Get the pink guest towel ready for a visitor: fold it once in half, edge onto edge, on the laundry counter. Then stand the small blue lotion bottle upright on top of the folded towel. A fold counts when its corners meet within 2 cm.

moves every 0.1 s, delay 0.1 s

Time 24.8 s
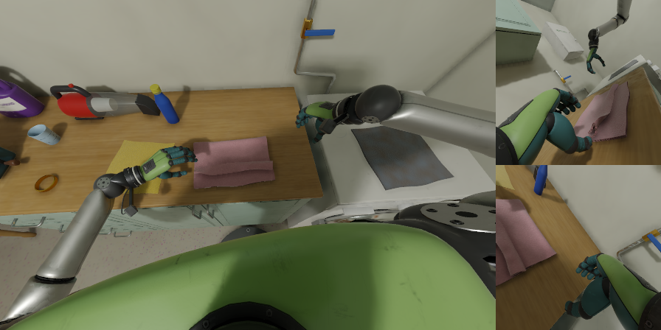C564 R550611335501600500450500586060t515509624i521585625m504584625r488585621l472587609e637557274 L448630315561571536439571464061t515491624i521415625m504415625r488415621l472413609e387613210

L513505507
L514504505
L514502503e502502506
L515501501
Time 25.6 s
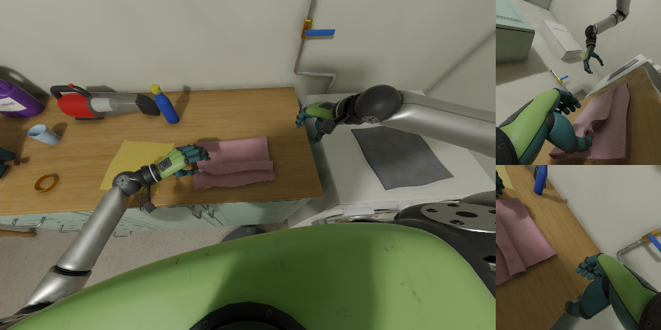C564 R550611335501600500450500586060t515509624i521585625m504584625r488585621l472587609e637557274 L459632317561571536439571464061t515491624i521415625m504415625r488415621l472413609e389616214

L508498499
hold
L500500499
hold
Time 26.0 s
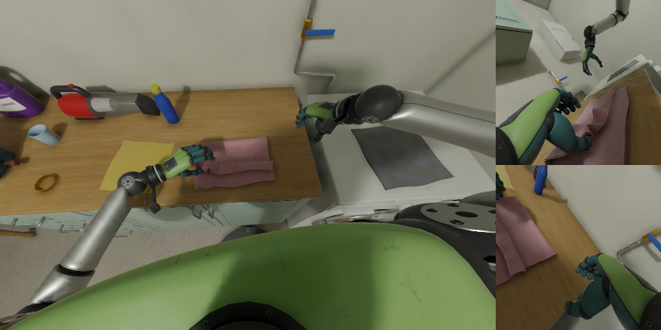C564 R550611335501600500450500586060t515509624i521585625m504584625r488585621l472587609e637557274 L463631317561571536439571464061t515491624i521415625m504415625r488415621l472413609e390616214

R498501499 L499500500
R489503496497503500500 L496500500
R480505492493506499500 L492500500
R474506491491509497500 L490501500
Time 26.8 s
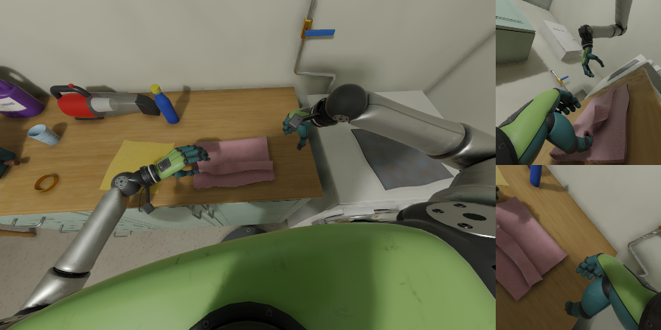C564 R535615329504598480467520592060t515509624i521585625m504584625r488585621l472587609e621580293 L457631316561571536439571464061t515491624i521415625m504415625r488415621l472413609e389615213

R476510492488511496500 L491499501
R475514492488511496500 L490499501
R476519492489511496500 L489499502
R480523493492508497500 L489498503
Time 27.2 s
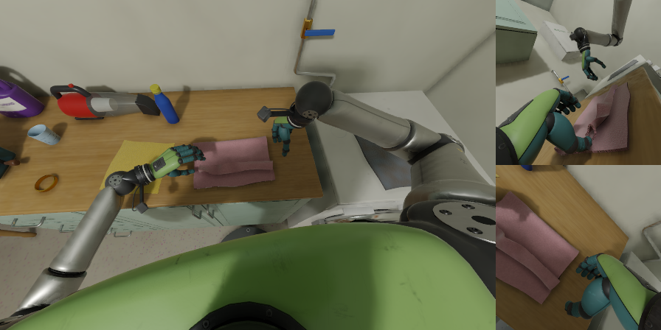C564 R526619325505593465482535592060t515509624i521585625m504584625r488585621l472587609e610588302 L454631317561571536439571464061t515491624i521415625m504415625r488415621l472413609e388614212

R484525495495505499500 L490498503
R489522497 L492498502
R494517498499501500500 L494498502
R498509499
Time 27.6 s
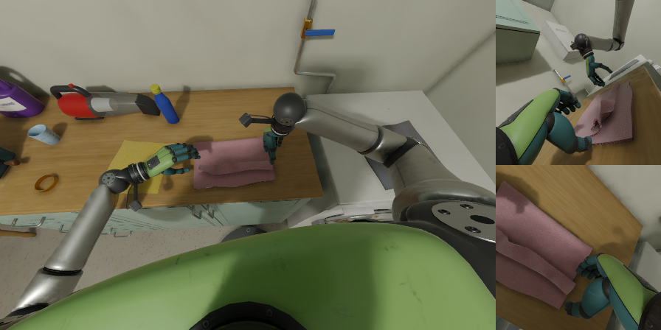C564 R519629323504590456491544589060t515509624i521585625m504584625r488585621l472587609e601595303 L449630318561571536439571464061t515491624i521415625m504415625r488415621l472413609e387614213

hold
hold
L500494500496497502500e488489500
R500500500 L500488500492493504500
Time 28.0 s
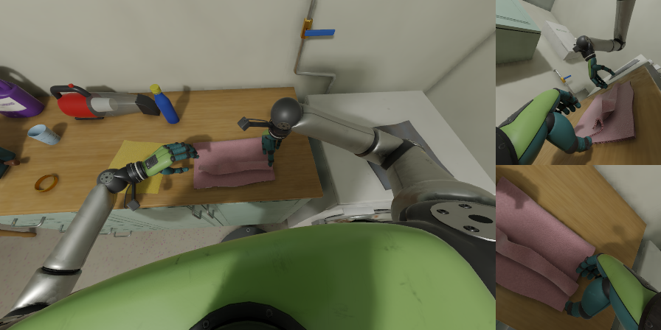C564 R519630323504590456491544589060t515509624i521585625m504584625r488585621l472587609e601596303 L449630318561571536439570463061t515491624i521415625m504415625r488415621l472413609e385612213

L500487500489491506500
L501489500488490506500
L501490500487489506500
L502491500487489506500
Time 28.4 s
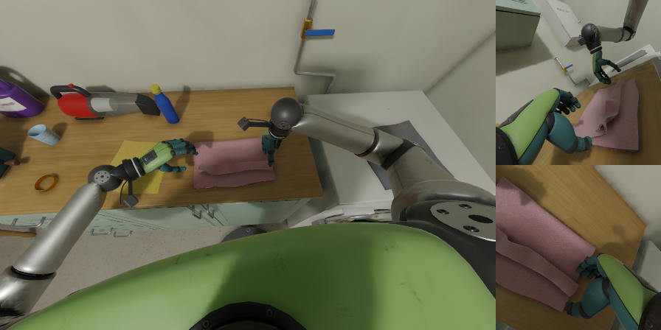C564 R519630323504590456491544589060t515509624i521585625m504584625r488585621l472587609e601596303 L449625318549581531440557444061t515491624i521415625m504415625r488415621l472413609e374599216

L503491501487489506500
L504492501487489506500
L504493501487489506500
L504494502487489507500
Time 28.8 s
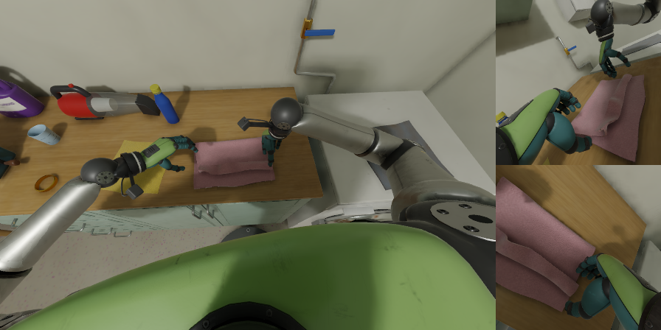C564 R519630323504590456491544589060t515509624i521585625m504584625r488585621l472587609e601596303 L449622318538590522445541428061t515491624i521415625m504415625r488415621l472413609e370594220

L505495503487489507500
L506496503487489507500
L507498502488489507500
L507499502488489507500
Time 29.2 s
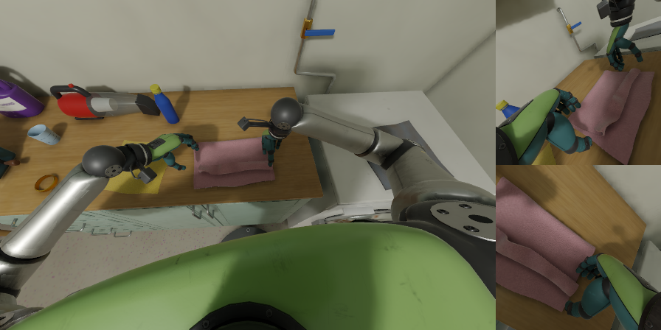C564 R519630323504590456491544589060t515509624i521585625m504584625r488585621l472587609e601596303 L451620319526596509455521413061t515491624i521415625m504415625r488415621l472413609e374599229

L507500503487489506500
L507501503487489506500
L507502503487489507500
L507502503487490507500
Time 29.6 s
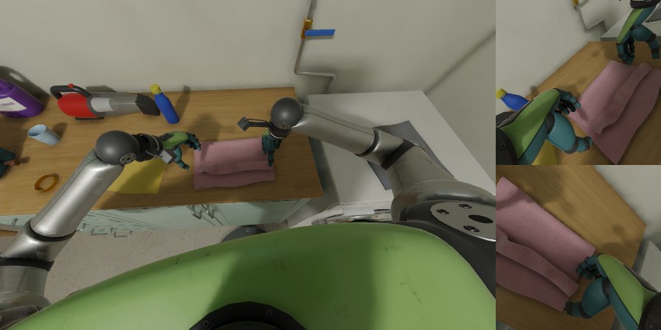C564 R519630323504590456491544589060t515509624i521585625m504584625r488585621l472587609e601596303 L454620319516598493472498404061t515491624i521415625m504415625r488415621l472413609e382604246

L506504503487490507500
L505505503487489507500
L505506503487489507500
L505506502487490507500
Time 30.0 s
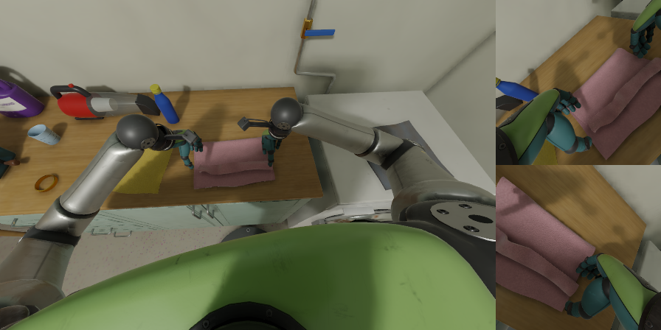C564 R519630323504590456491544589060t515509624i521585625m504584625r488585621l472587609e601596303 L456622320509597478487479403061t515491624i521415625m504415625r488415621l472413609e388605256

L505508502487490507500e514494526
L505510503488490506500e508489524
L504512502491492505500e502488517
L503513501495496503500e498490510
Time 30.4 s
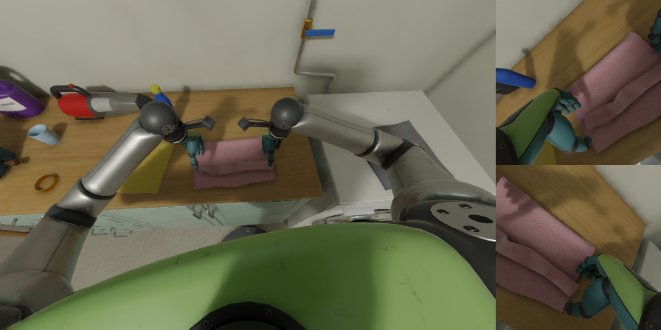C564 R519630323504590456491544589060t515509624i521585625m504584625r488585621l472587609e601596303 L458625320505592461504460408061t515491624i521415625m504415625r488415621l472413609e394603267

L502508501498498501500e498494504
L500503501
hold
hold
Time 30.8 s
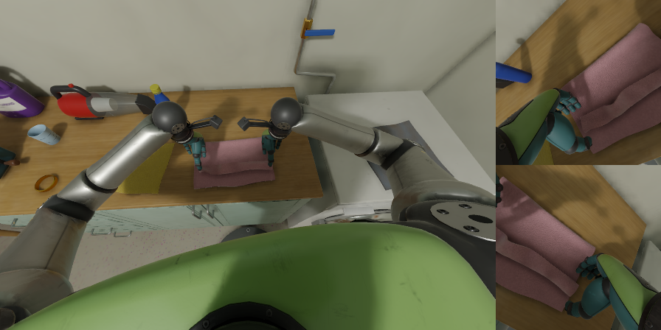C564 R519630323504590456491544589060t515509624i521585625m504584625r488585621l472587609e601596303 L459629320504590456509456411061t515491624i521415625m504415625r488415621l472413609e393600269

R500505498 L500505498500501500500
R500509496500500499500 L500510496
R501512495 L500513495
R501512494 L500513495
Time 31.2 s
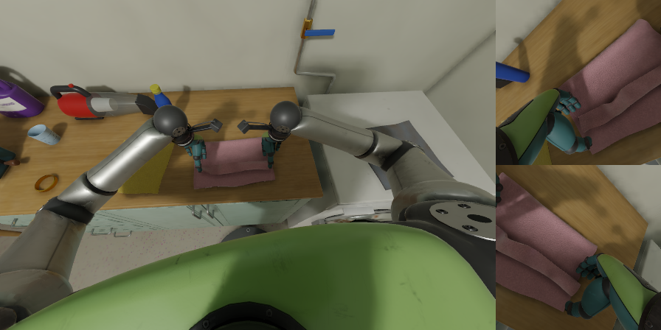C564 R519633322504590456491544589060t515509624i521585625m504584625r488585621l472587609e601596303 L459631319504590456509456410061t515491624i521415625m504415625r488415621l472413609e393601268

R501508494 L500509494
R501504493 L500505494
R501502491 L500502491
R501501489 L500501488
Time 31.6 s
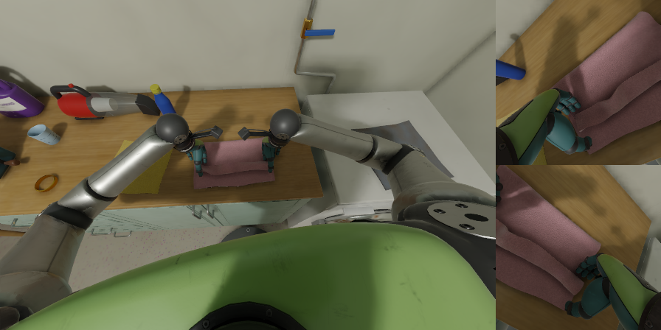C564 R519636319505590456491544589060t515509624i521585625m504584625r488585621l472587609e602598301 L459635317504590457509456410061t515491624i521415625m504415625r488415621l472413609e392603266

R501500487 L499500485
R501499485 L499500483
R502498484499500500500 L499499481
R502497483498500500500 L497497479
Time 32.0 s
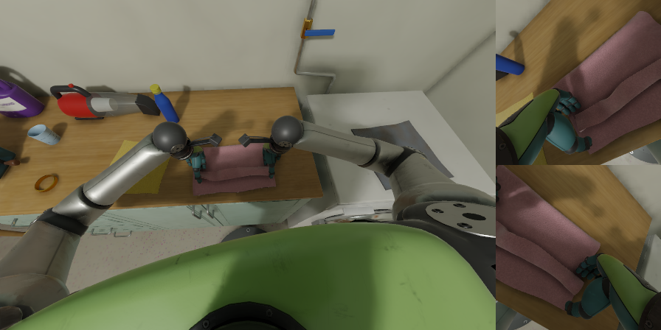C564 R519635313504590456491544589060t515509624i521585625m504584625r488585621l472587609e603598299 L458635310504590457509457410061t515491624i521415625m504415625r488415621l472413609e390604262

R502496481497500500500 L497496478499500500500e487493492
R502497481 L497497478498500499500e485487495
R502498481498500499500e502499499 L496497478497500499500e487491493
R502498480497500499500e502495503 L496497476497500500500e491495491
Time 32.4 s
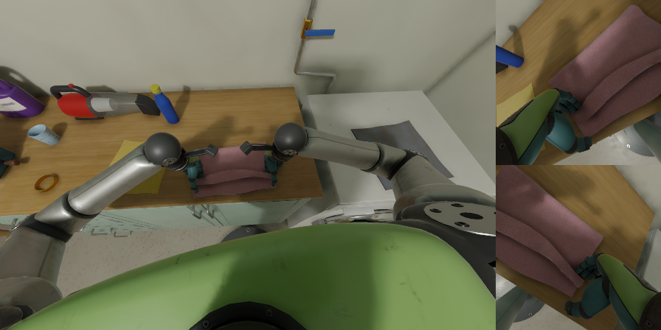C564 R521634305504589454492546588060t515509624i521585625m504584625r488585621l472587609e604599297 L457633300505589455508455411061t515491624i521415625m504415625r488415621l472413609e385601258

R502497481497500500500e503492504 L497497476497500500500e490493493
R502498483497499500500e503495502 L498497478497500500500e489489495
R501499490e501499501 L499498487e492491498
R500499496
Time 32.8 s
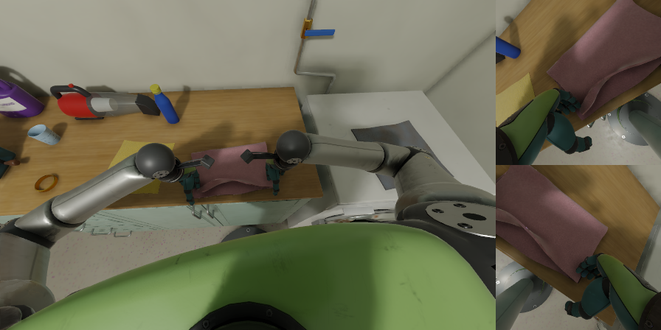C564 R521633297505587450491550586060t515509624i521585625m504584625r488585621l472587609e605597298 L456632290504588452508452413061t515491624i521415625m504415625r488415621l472413609e380597255

hold
hold
hold
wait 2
R499502500 L499500507506502500500t500502500i500498500m500497500r500497500l500497500
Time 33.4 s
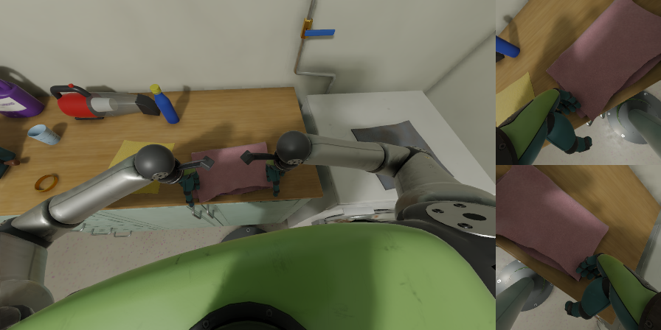C564 R521633296505587450491550586060t515509624i521585625m504584625r488585621l472587609e605597298 L456632290504588452508452413061t515491624i521415625m504415625r488415621l472413609e380597255

R499503500 L498500513512504500500t500507500i500493500m500493500r500493500l500493499
R500503500 L497501513515505500500
R500502500501501500500 L498501511516505499500
R500502500 L498501510517505500500
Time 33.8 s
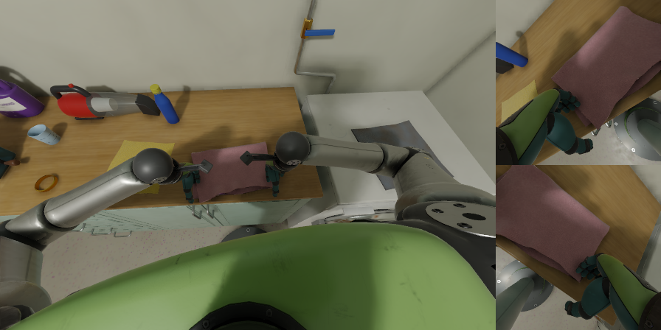C564 R521634297505587450491550586060t515509624i521585625m504584625r488585621l472587609e605597298 L455632296502595468503468405074t515497624i521409625m504409625r488409621l472407608e377595251

R499502500 L498500510517505500500
R500502501 L498501511517505500500
R499502500 L498502511516505500500
R500503500501500500500 L498504513515504499500
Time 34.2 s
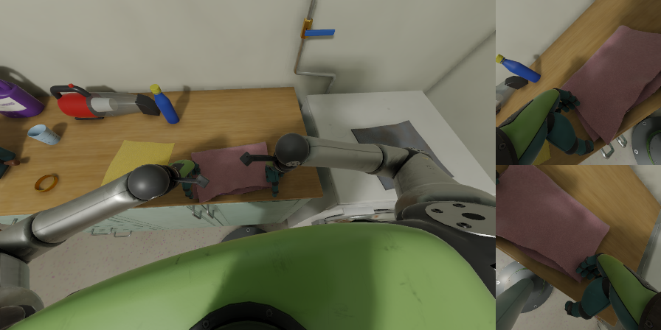C564 R521635297505587451492549587060t515509624i521584625m504584625r488585621l472587609e605598298 L454633302500600492495492400075t515498624i521408625m504408625r488408621l473408608e374595244

R499503500 L497508514513504499500
R499503500 L497514511508502500500
R500503501 L498516506
R500503501 L500514502
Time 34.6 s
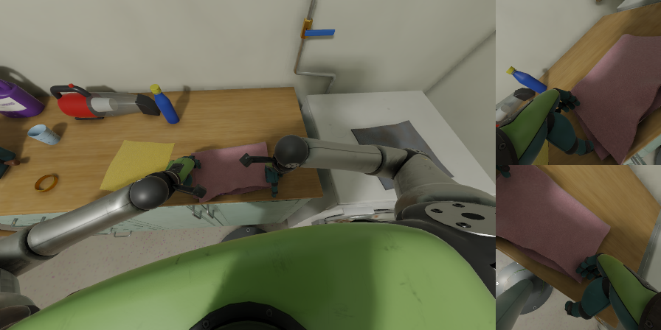C564 R521636297505587452492549587059t515509624i521584625m504584625r488585621l472587609e605598298 L453636307501600507491507401075t515498624i521408625m504408625r488408621l473408608e373595240

R500503500 L500510500
Ri501503500 L501505500
R500502499500500500500m500503500 L500504500
Rm500503501
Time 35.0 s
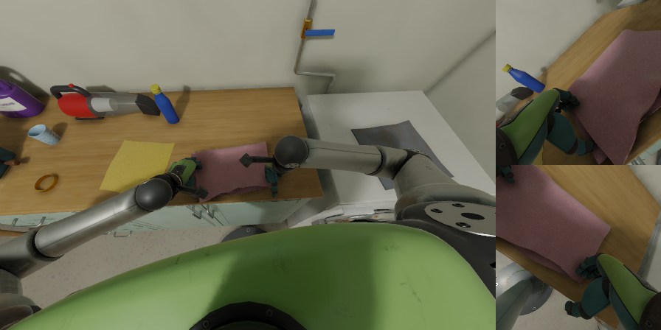C564 R521636297505588452492548587058t515509624i521582625m504583625r488585621l472587609e605598298 L453640308501600507491507401075t514499624i521408625m504408625r488408621l473408608e374596239

Ri501504501 Lt501499500
Lt501502501i500497500m500497500r500497500l500497499
Ri501504500m501503500 L499504501500499500500t502508501i500490500m500490500r500492500l500493497
R500502500i501505500m501504500 L499504503500498500500t502513499i500489500m500485500r500491500l499490495
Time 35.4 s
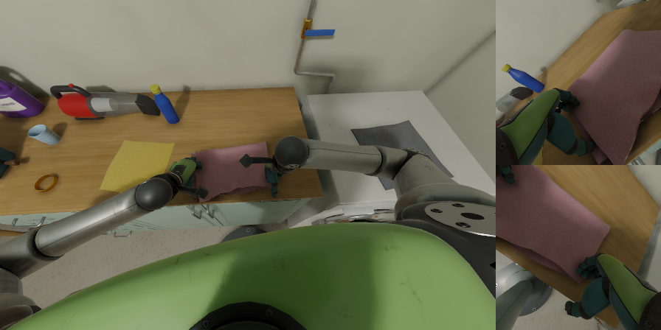C564 R521636297505588453492548588059t515509624i521583626m504583625r488585621l472587609e605598297 L453640308501600507491507401076t514499624i521408625m504408625r488408621l473407608e374596239

L499504503499498500500t502514497i500491499m500485499r500493500
L498504502499497500500t502512496m501490498r500495500
Ri501506500 L498504502500497500500t501510497i500499500
Rm500503501 L499503502500498500500t501507497i500501500m500498499
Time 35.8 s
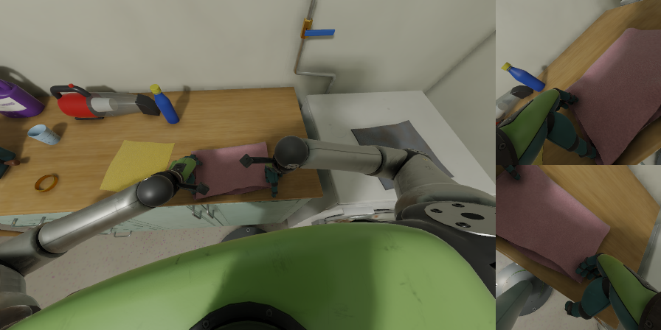C564 R521636297505588452492548587059t515509624i521583626m505584625r488585621l472587609e605598297 L452640309501600506495506400096t516510623i521396625m504391624r488397622l472400605e375597240

L499502503499498500500m500501500e501500504
Rm499504501 L499502503499497500500t500502498m499502501e501500505
Ri501506500 Lt499491503i500501500m499505501r500504500l500501500
Lt499483506i499504501m500507502r500506500l500502501
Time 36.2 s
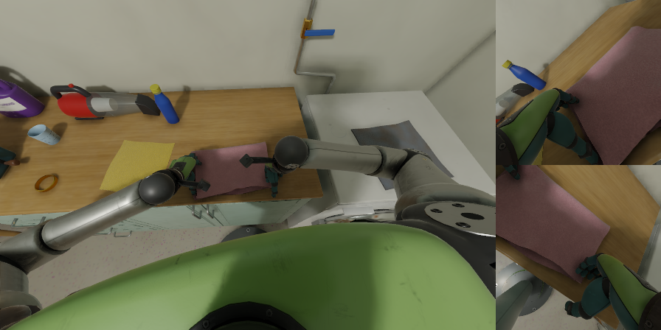C564 R521636297505588452492548587059t515509624i521583626m504584625r488585621l472587609e605598297 L452640310501600506498506400096t516515621i521401626m504392624r488396622l472400605e375597242

Ri500507499 Lt499484505m500507501
Lt500490502i500501500m500504500
Lt500496501i500498500m500501500r500501500
Ri501506500 Lt500499500r500501500
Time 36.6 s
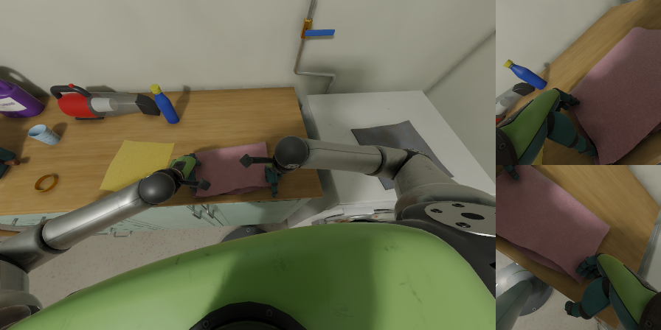C563 R520636297505588452492548587060t515509624i521584625m504585625r488585621l472587609e605598298 L452640311501600506498506400088t515504625i521404627m504398625r488402621l473404606e375597242

L499504500t501500500r500502500l500499500
Lt500501500i500498499
L499501500t500501500
Rm500503500 L499498500t500501500i500498499
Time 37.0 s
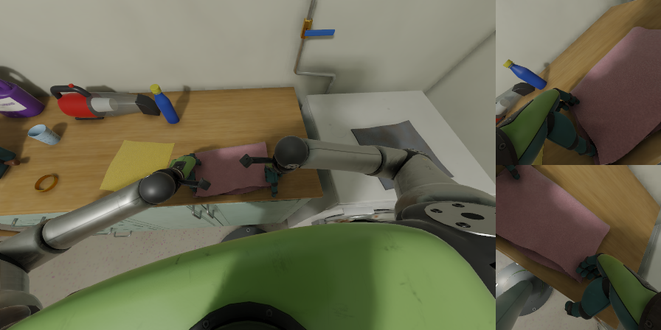C563 R520636297505588452492548587060t515509624i521585625m504585625r488585621l472587609e605598297 L452640311501600505498505400090t515505625i521403627m504398625r488404621l473403606e375597242

L499494500t500502500
L499489501
Ri500506501 L499486504t500503499i500497500m500499500r500493500l499495497
L499484507t500503499i500496499
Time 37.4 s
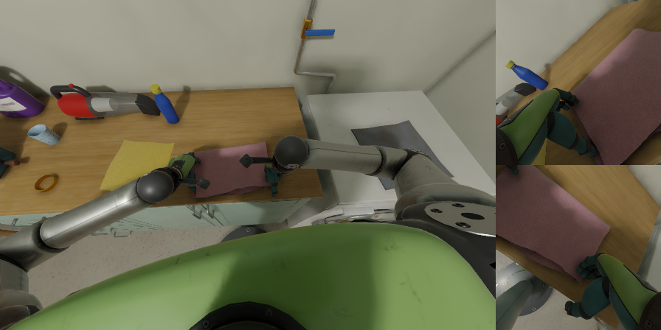C564 R521636297505588452492548587060t515509624i521585625m504585625r488585621l472587609e605598297 L452636311501600505498505400092t515507625i521401626m504398626r488404621l473403606e375596244

L499485510r500494500l500495498
L499487512i500499500l501500500
Ri501506500 L499492509
L500496504l500500501
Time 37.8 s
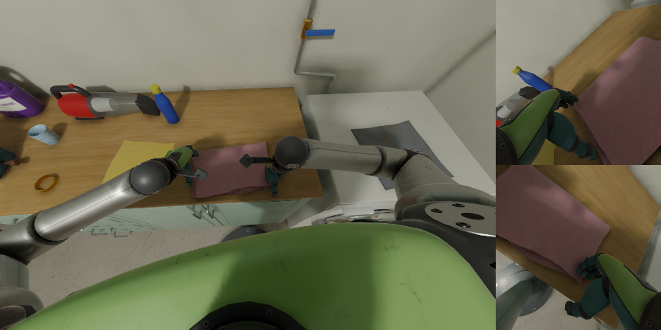C564 R520636297505588453492548588060t515509624i521584626m504585625r488585621l472587609e605598297 L452631314501600505498505400096t515509624i521397625m504397626r488396622l472398603e375595247

Ll499498499
Ri501507499
L500500501t500496501m500501500r500502500l500501501
R500500500 L498491504t500491501i500506500m500507500r500507500l500504502
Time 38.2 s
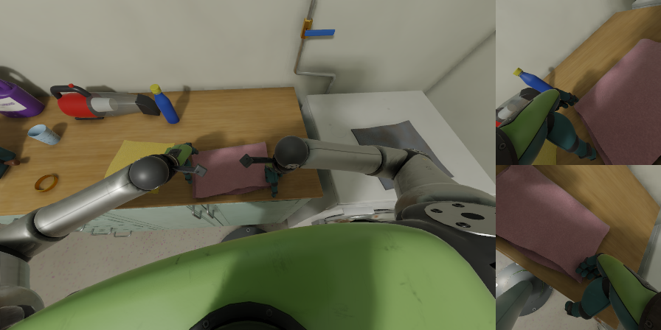C564 R521636297505588453492548588060t515509624i521584626m504585625r488585621l472587609e605598297 L452630315501600505498505400096t515509624i521397625m504397626r488396622l472400605e375595248

R500496500 L495479510500499500500t500486500i500511500m500511499r500512500l500509504
R500491501m500502501e500494506 L491469516500498500500t500489500i500511500m500511500r500512500
R500488502i500503500e500490509 L487461522499497500500t500491500i500510500m500512500r500511500l500509503
R504486509i500498500m500498500e506483510 L485459526499496501500t500494500i500504500m500503500r500506500l500505501
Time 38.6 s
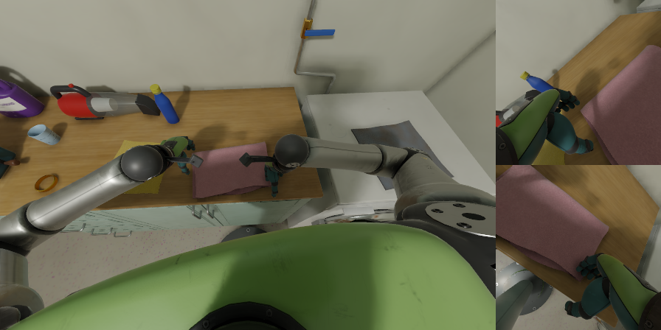C564 R521634297505588452492548587064t515509624i522590625m504587626r488585621l472587609e605597299 L449622319501600505500505400073t515496624i521408625m504408625r488408622l472407608e375592251

R510485517i499495500m500497499e512479506 L484459530499496501500t500498500i500499500m500501500r500501500l500501500
R516485524i499495500e517478501 L482461533498496500500t500499500i500503500m500502500r500502500l500501500
R519484527500499500500 L481464536498495500500t501491500i500506500m500504500
R521484528503496501500i500498500 L480469539499494500500t500501500i500500499m500501500r500501500
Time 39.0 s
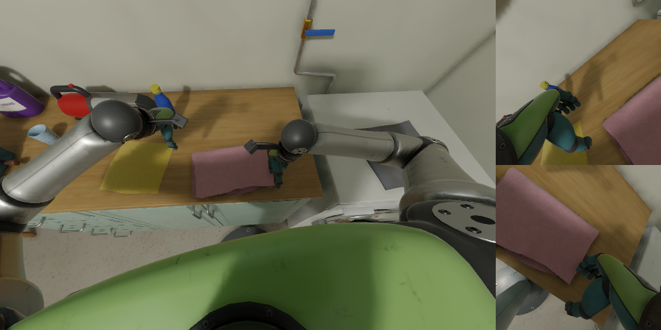C564 R526627305505588452492548587061t515509624i521586625m504585625r488585621l472587609e611587301 L441602334500600503507503400063t515491625i521413626m504413625r488414622l472412609e376582263

R523486528506493502500 L479474540499495500500t500501500i500499500m500501500e505483520
R523487526509490502500 L477479543499495500500i501500500
R522487525510488503500 L475484546500495500500t500501500i500502500
R521488523510488503500 L476492545500496501500
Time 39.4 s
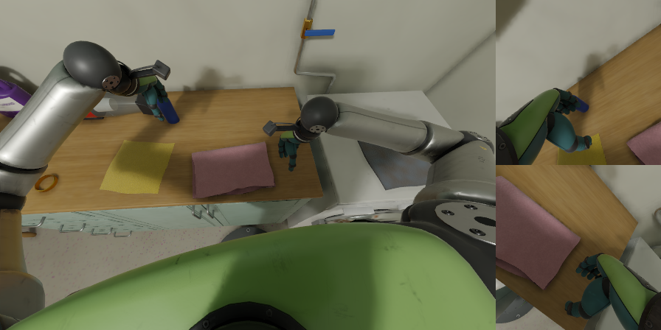C564 R535621317508592461480539590060t515509624i521584625m504585625r488585621l472587609e622577295 L432592352500600500514500401061t515490625i521414625m504415625r488414622l472413609e379575272

R521488523510488503500 L475497546500497501500r500501500
R520489521509489503500 L478501541
R519490520508491502500 L481503535
R516491517506494502500 L485503527
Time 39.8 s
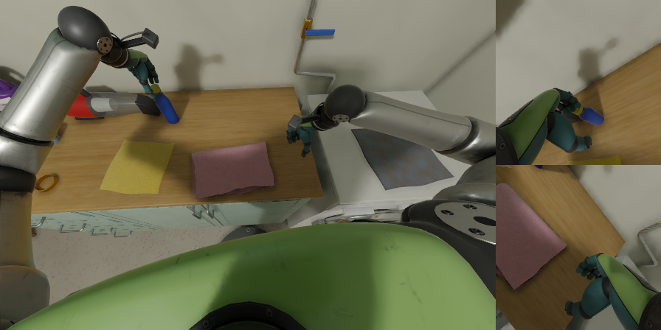C564 R543617326509596474464527589060t515509624i521584625m504585625r488585621l472587609e629569288 L423590368500600499518499402060t515490625i521415625m504415625r488415622l472413609e383573278

R512494513504496501500 L490503520
R507496507 L494502512
R502499503501499500500
R500500501
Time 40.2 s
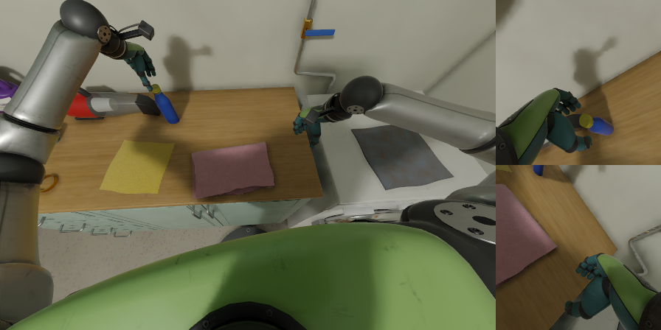C564 R548614332509598481458521588060t515509624i521584625m504585625r488585621l472587609e632564283 L418591377500600500518500402060t515490625i521415625m504415625r488415622l472413609e386572282

hold
L500501500i500502500m500502500r500502500l500501500
L498506503t500496500i500505500m500505500r500505500l500505500
L496514506i500505500
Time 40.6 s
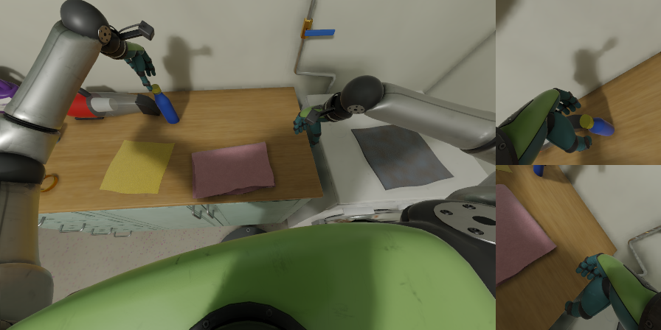C564 R548614332509598482457521588060t515509624i521584625m504585625r488585621l472587609e633564283 L418591377500600500518500402060t515490625i521416625m504416625r488416622l472414609e386572281

L496520506i500505500m500505500r500504500l500504500e500505498
L497522504t500496500
L498520501t500494499i500503500
L500515500t500500499i500501500
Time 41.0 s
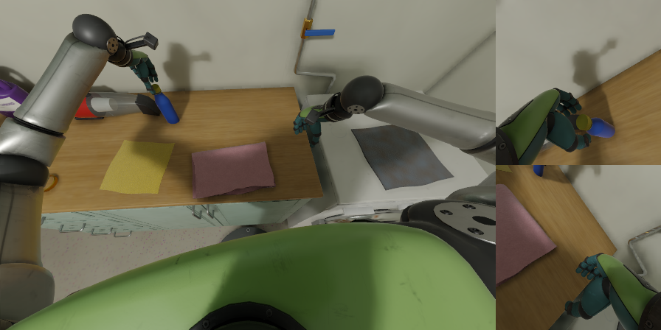C564 R548614332509598482457521588060t515509624i521584625m504585625r488585621l472587609e633564283 L417600380500600500518500402048t515485625i521422625m504422625r488421622l472419609e386575280

L500509500t499500500
Lt500501500i500499500
hold
L500500500
